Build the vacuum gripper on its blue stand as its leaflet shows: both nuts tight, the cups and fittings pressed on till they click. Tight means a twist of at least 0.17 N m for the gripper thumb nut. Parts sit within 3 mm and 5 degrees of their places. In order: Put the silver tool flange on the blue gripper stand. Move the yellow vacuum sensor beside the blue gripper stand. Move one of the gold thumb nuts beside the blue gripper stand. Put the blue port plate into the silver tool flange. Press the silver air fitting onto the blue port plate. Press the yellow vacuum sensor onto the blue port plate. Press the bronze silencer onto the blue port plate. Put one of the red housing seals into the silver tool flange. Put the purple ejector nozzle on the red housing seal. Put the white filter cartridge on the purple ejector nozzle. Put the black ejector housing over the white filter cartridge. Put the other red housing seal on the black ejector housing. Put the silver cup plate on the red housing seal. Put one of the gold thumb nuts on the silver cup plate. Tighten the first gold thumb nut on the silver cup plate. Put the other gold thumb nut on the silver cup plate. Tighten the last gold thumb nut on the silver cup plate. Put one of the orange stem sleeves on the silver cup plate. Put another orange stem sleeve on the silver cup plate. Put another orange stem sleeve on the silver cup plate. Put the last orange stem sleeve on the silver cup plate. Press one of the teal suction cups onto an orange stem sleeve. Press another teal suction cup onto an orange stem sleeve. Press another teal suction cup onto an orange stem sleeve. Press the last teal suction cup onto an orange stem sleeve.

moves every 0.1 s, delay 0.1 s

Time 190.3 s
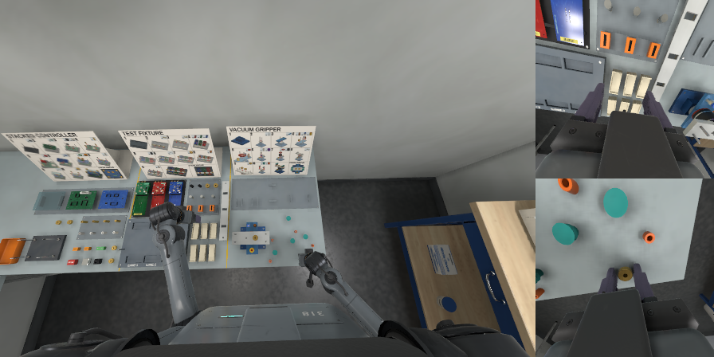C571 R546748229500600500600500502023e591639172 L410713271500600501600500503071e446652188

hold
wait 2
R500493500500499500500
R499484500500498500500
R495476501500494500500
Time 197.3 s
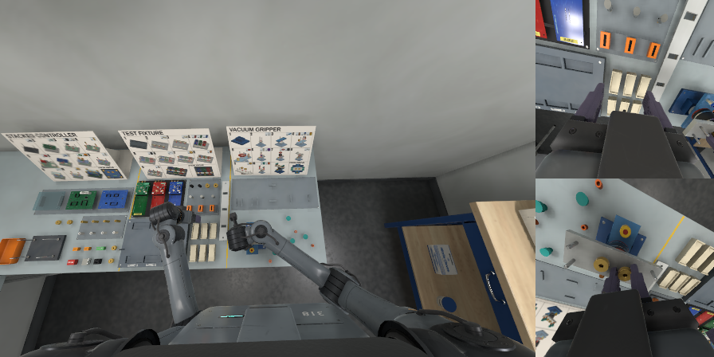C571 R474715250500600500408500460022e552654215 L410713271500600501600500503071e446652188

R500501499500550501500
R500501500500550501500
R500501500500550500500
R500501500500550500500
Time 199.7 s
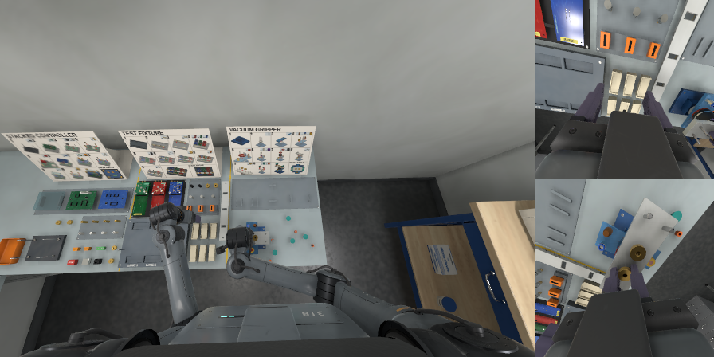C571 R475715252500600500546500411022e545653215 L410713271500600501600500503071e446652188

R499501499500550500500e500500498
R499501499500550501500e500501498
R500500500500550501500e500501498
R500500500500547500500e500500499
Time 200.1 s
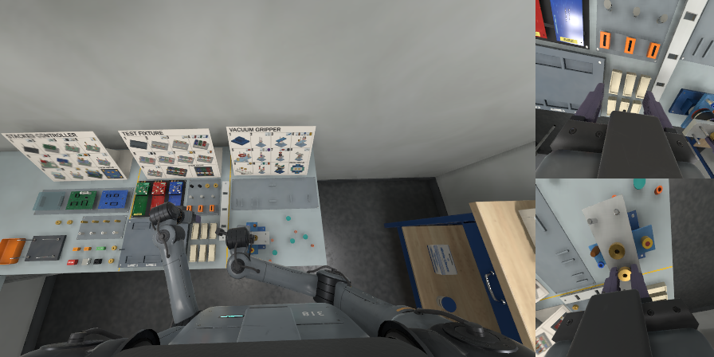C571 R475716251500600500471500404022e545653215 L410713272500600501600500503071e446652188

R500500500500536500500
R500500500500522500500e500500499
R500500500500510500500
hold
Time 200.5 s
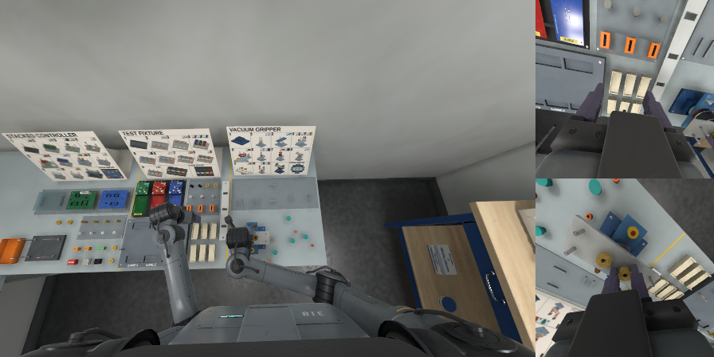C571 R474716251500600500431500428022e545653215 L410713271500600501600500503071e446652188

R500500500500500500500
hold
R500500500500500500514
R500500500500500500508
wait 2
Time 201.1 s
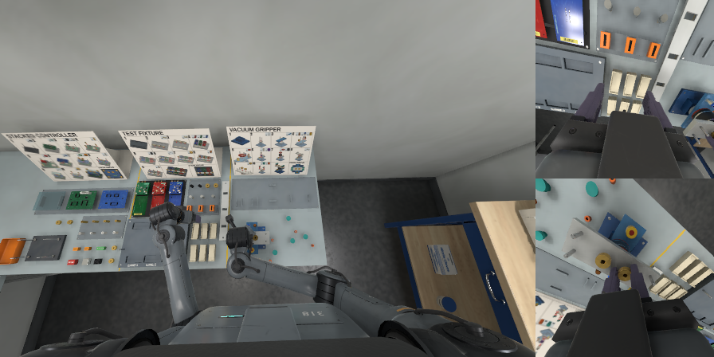C571 R474716251500600500430500428022e545653215 L410713271500600501600500503071e446652188

hold
hold
R500500500500499500500
R500500500500493500500
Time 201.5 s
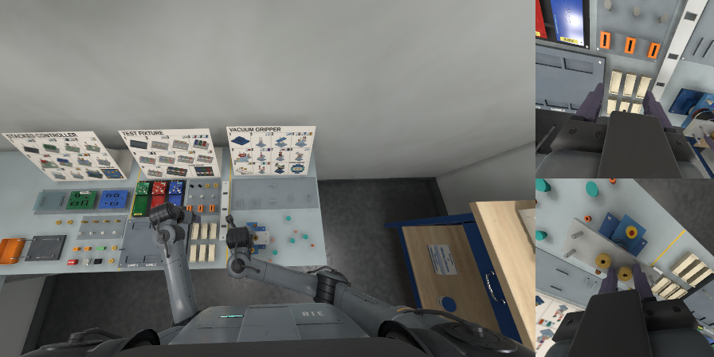C571 R474716251500600500431500428030e545653215 L410713271500600501600500503071e446652188

R500500500500484500500
R500500500500469500500
R500500500500456500500
R500500500500451500500
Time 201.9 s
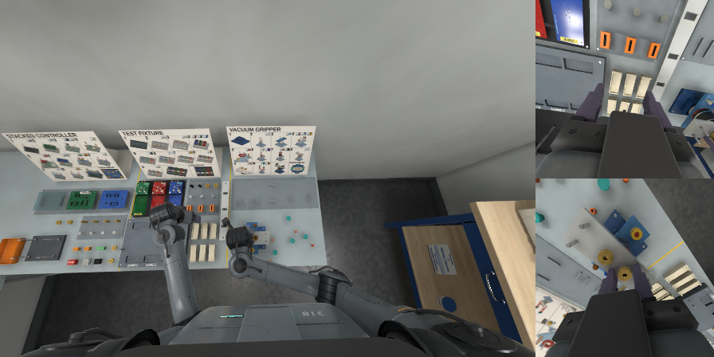C571 R474716251500600500460500408030e548654215 L410713271500600501600500503071e446652188

R499500499500450500500
R500500499500450500500
R501499500500450500500
R501500500500451500500
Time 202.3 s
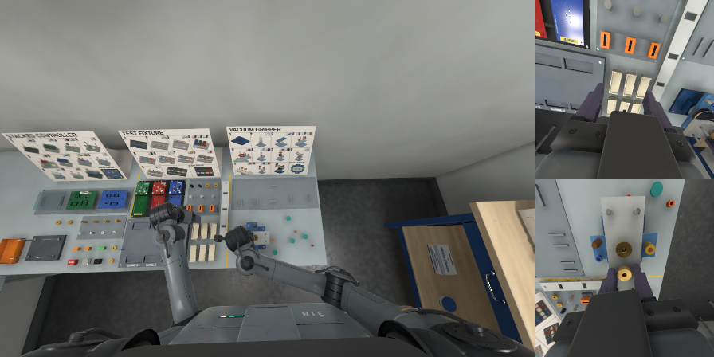C571 R475716251500600501536500407030e553654215 L410713271500600501600500503071e446652188

R500500500499451501500
R499500500499450500500
R500500500500450500500
R500500500500450500500
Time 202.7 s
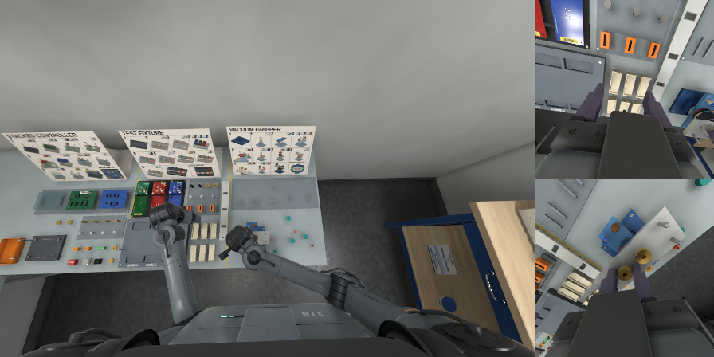C571 R474716252500600500591500458030e555654214 L410713271500600501600500503071e446652188

R501500500500450500500
R500500500500451500500
R500500500499451500500
R500500500499450500500
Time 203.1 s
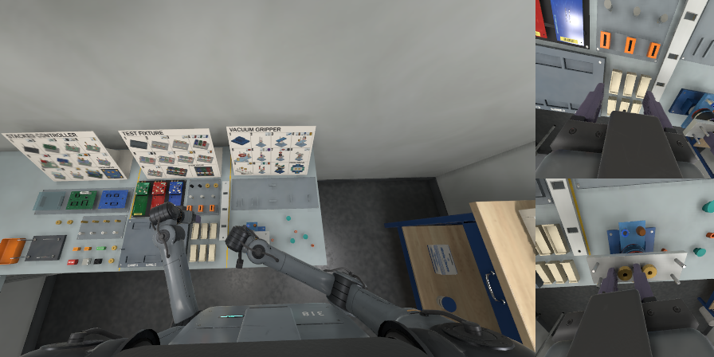C571 R474716252500600501594500533030e556654213 L410713271500600501600500503071e446652188

R499500500500450500500
R500501500500450500500
R500500501500451500500
R500500501500450500500
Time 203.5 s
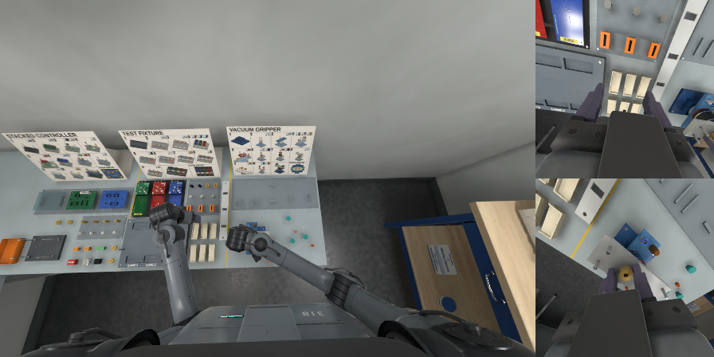C571 R473716252500600500545500590030e555654214 L410713271500600501600500503071e446652188

R500500500500450500500
R500500500500450500500
R500500500500450500500
R500500500500451500500
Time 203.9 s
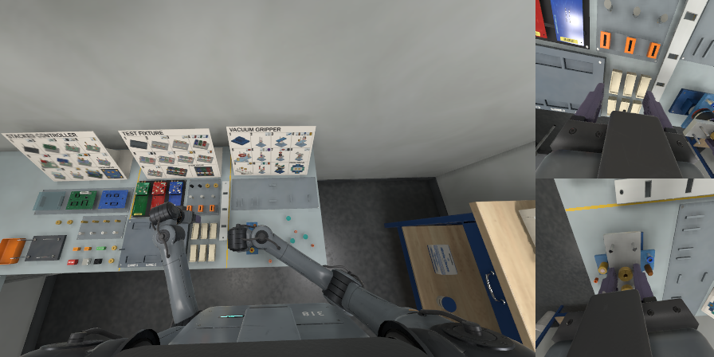C571 R473716252500600500469499595030e552654216 L410713271500600501600500503071e446652188

R500501499499451500500
R499501500500450499500e486498510
R499500501500450500500
R500500501500451500500e493498506
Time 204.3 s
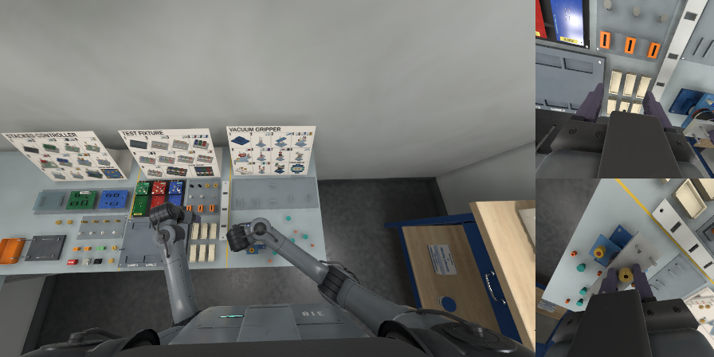C571 R473716251500600500412500547030e548653220 L410713271500600501600500503071e446652188

R501500499500451500500e499499501
R501500499500450499500e499499499
R500500500500450499500e499499499
R499500500500450500500e500500500
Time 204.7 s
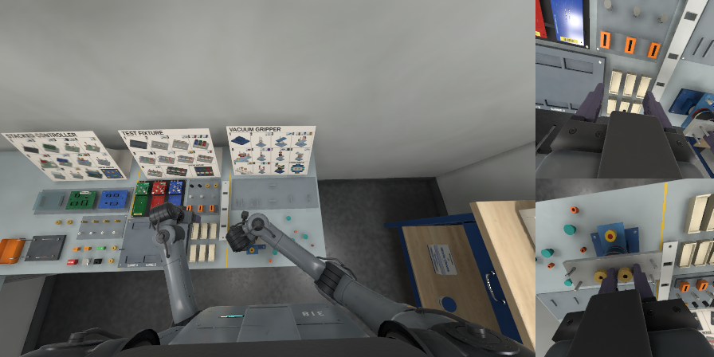C571 R474716250500600500404500473030e547653220 L410713271500600501600500503071e446652188

R500500500500449500500e500500500
R500499500500449500500e500500499
R500499500500452500500e501500499
R500500500500464500500
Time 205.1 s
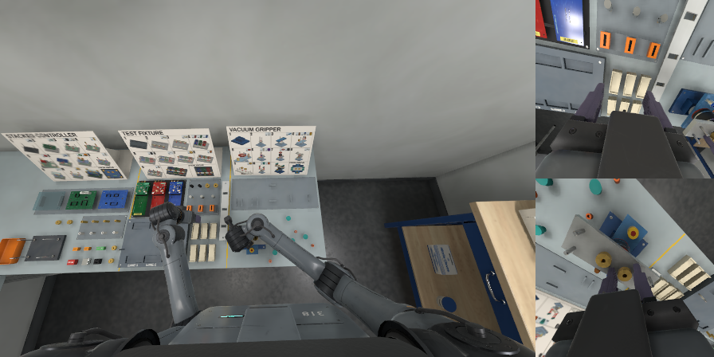C571 R474715250500600500450500413030e547653220 L410713271500600501600500503071e446652188

R500500500500478500500e499500501
R500500501500490500500
hold
R500500500
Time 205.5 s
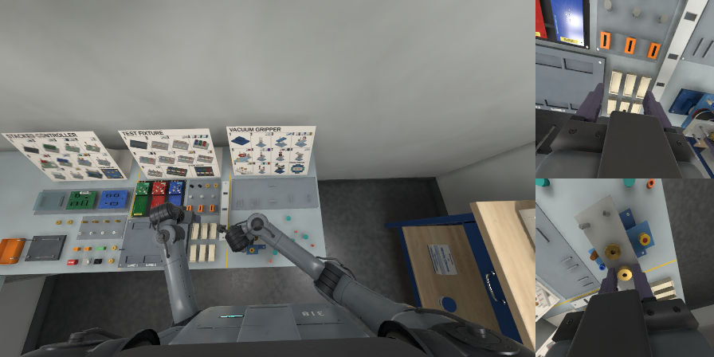C571 R475716251500600500477500403030e547653220 L410713271500600501600500503071e446652188

R500500500500500500481
hold
R500500500
hold
hold
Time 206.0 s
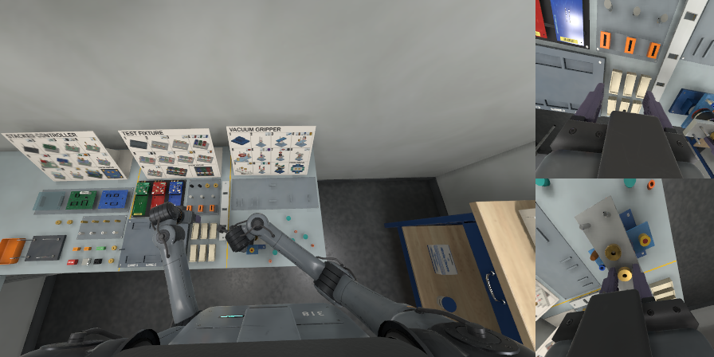C571 R475716251500600500477500403023e547653220 L410713271500600501600500503071e446652188

hold
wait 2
R500500500500507500500
R499501500500517500500
R500501499500531500500
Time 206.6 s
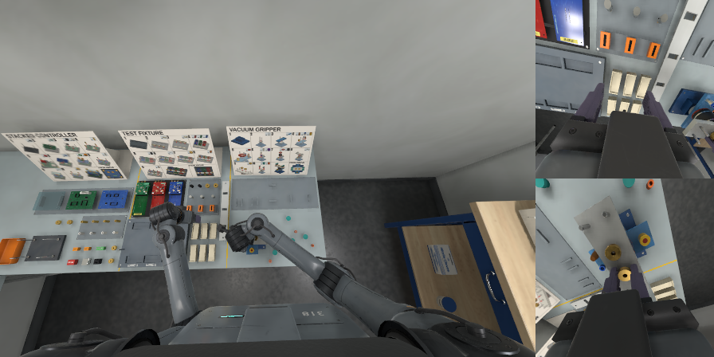C571 R475716251500600500470500405022e547653219 L410713271500600501600500503071e446652188

R500501499500544501500
R500500500500549501500
R499500500500551500500
R499500500500551500500
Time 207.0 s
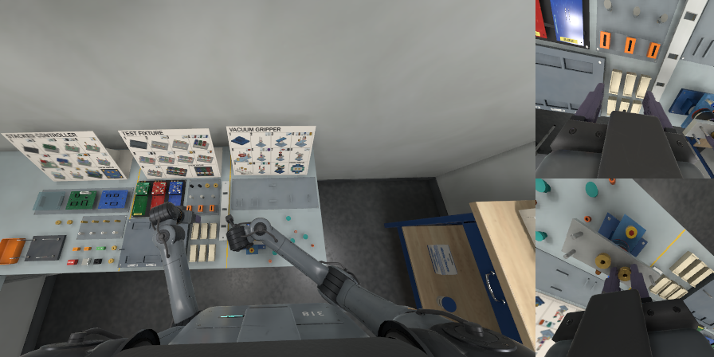C571 R474716250500600500418500443022e551654216 L410713271500600501600500503071e446652188

R500500500500550501500
R500500499500550500500
R499500500500550500500
R500500500500549500500
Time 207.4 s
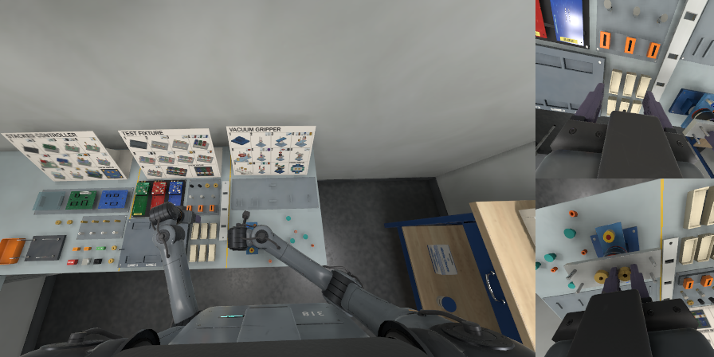C571 R473716251500600500402500518022e554654214 L410713271500600501600500503071e446652188

R500500500500550500500
R500500500500550500500
R500500500500550500500
R500500500500550500500
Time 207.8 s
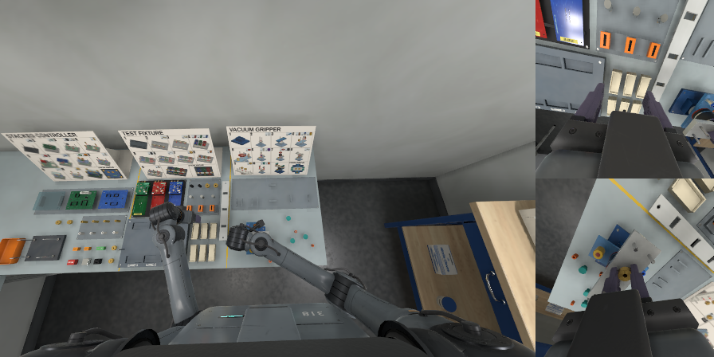C571 R473716251500600500442500581022e555654213 L410713271500600501600500503071e446652188

R500500500500550500500
R500500499500549500500
R500500500500550500500
R500500500500550500500
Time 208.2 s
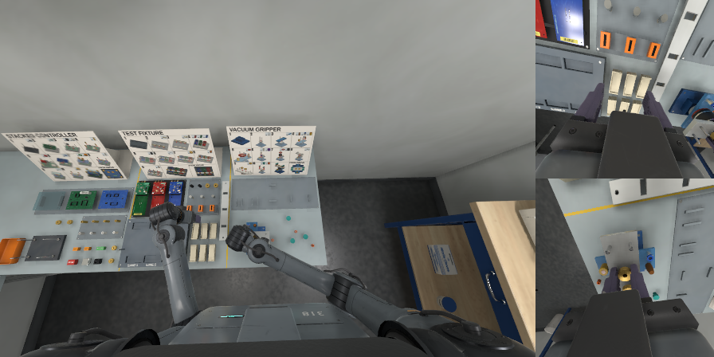C571 R473716252500600500515500599022e556654213 L410713272500600501600500503071e446652188

R500500500500550500500
R500500500500550500500
R499500499500549500500
R499500500500550500500e489499502
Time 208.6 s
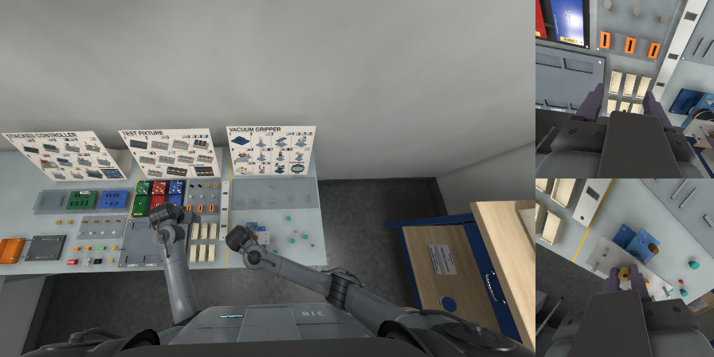C571 R474716253500600500580500560022e554654214 L410713271500600501600500503071e446652188

R499500500500550500500
R499500500500550500500
R499500500500550501500
R499500499500550500500
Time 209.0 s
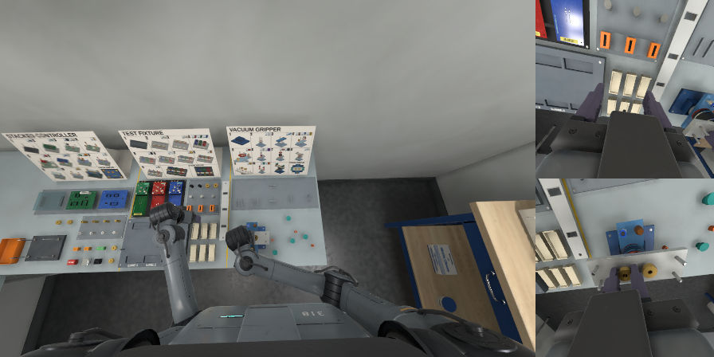C571 R474716252500600500599500488022e549654215 L410713271500600501600500503071e446652188

R499500500500549500500
R500499500500549501500e491499499
R500499500500550501500e497500499
R499499500500550500500e499500500
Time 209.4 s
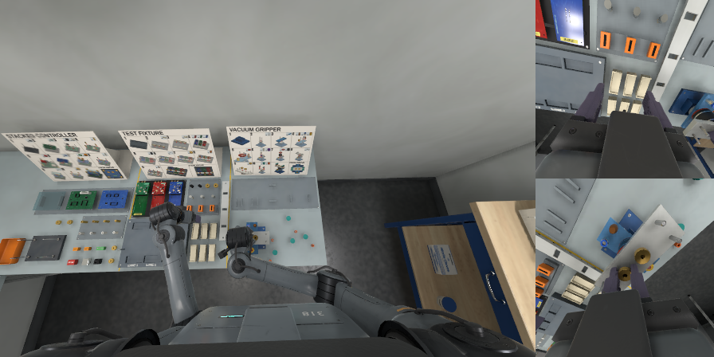C571 R475716252500600500563501422022e545653215 L410713271500600501600500503071e446652188

R499499500500550500500e500499500
R499499500500550500500e502500500
R499499500500550500500e501501501
R500499500500550500500e500501500
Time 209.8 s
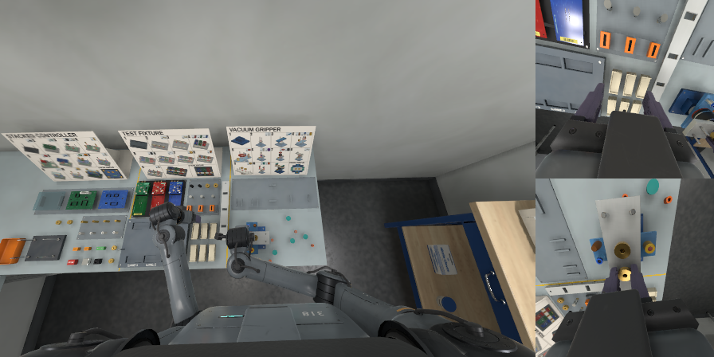C571 R475716251500600500481500402022e545653215 L410713271500600501600500503071e446652188

R499499500500548500500e500501501
R499499500500537500500
R499499500500522500500e499500500
R499499500500511500500
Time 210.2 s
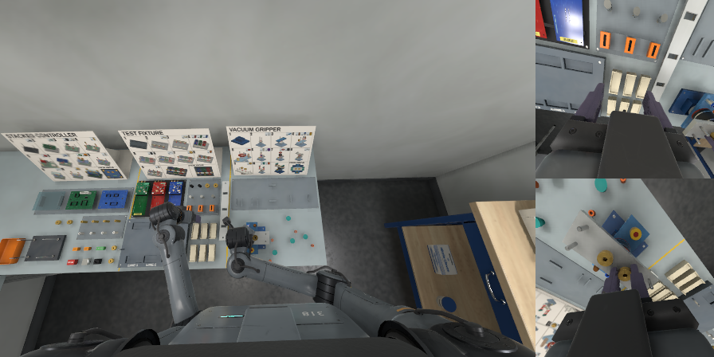C571 R474716250500600500434500425022e544653215 L410713271500600501600500503071e446652188

hold
hold
hold
R499499500500499501515
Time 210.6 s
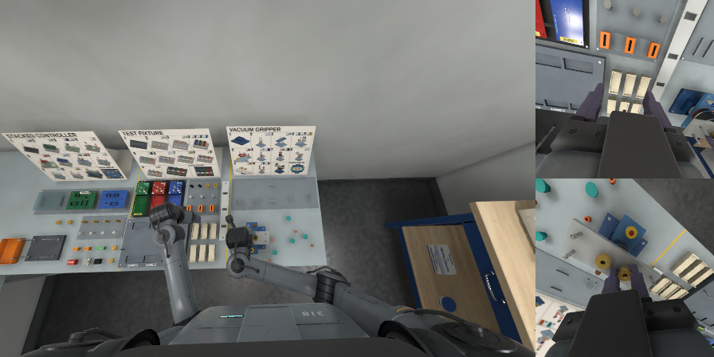C571 R474716250500600500430500429022e544653215 L410713271500600501600500503071e446652188

R499499500500499500508
R499499500500500500500
hold
hold
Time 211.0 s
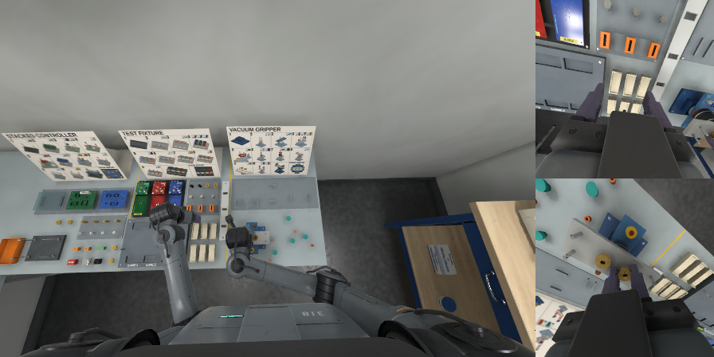C571 R474716250500600500430500428025e544653215 L410713271500600501600500503071e446652188

hold
R501501500500496500500
R501501499500489500500
R500501499500477500500
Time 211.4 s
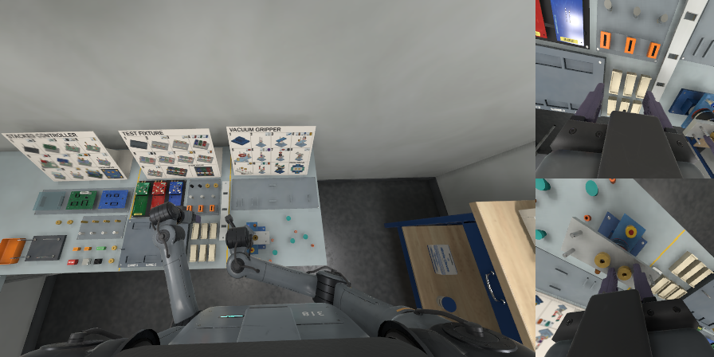C571 R474716250500600500434500425030e545653215 L410713271500600501600500503071e446652188

R500500500500462500500
R500500501500453500500
R501500501500450500500
R500500499500450501500
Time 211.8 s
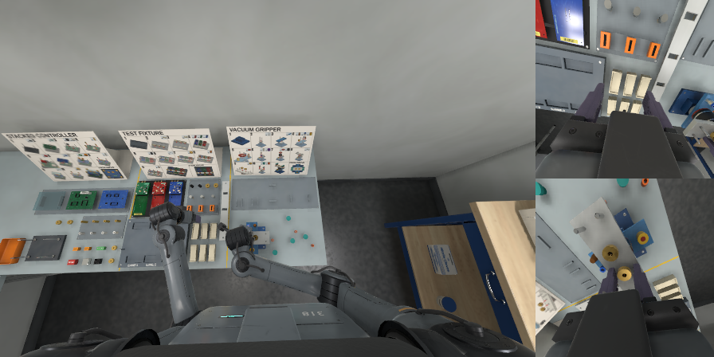C571 R474716251501600500488500401030e550654215 L410713271500600501600500503071e446652188

R501500499500450500500
R500499500500450500500
R500500501500451500500
R500500500500451500500
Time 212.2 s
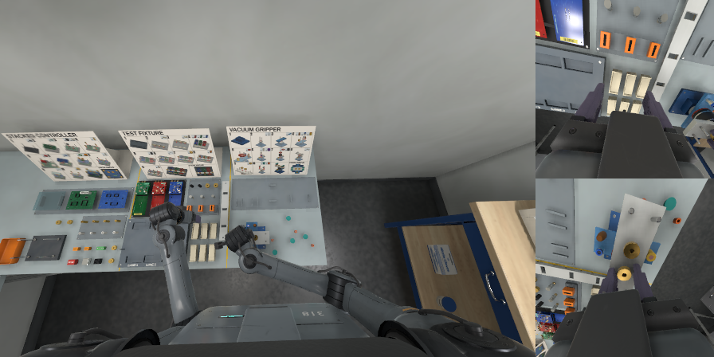C571 R475716252500600501561500421030e554654214 L410713272500600501600500503071e446652188

R500500500499450500500
R501500501499450500500
R500501500500450501500
R500501499500450500500
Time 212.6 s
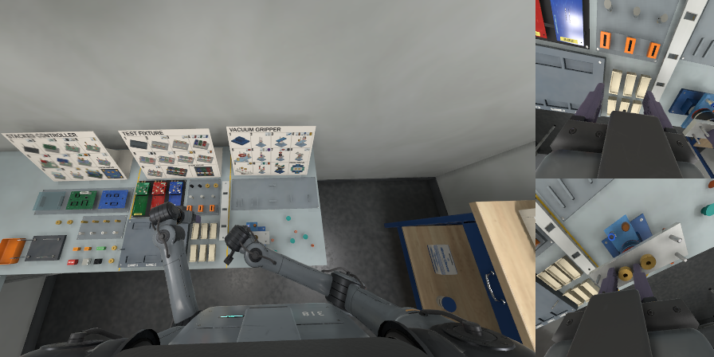C571 R474716252500600500600500495030e556654213 L410713271500600501600500503071e446652188

R500500500500451500500
R499499501500451500500
R500500500500450500500
R500500500500450500500
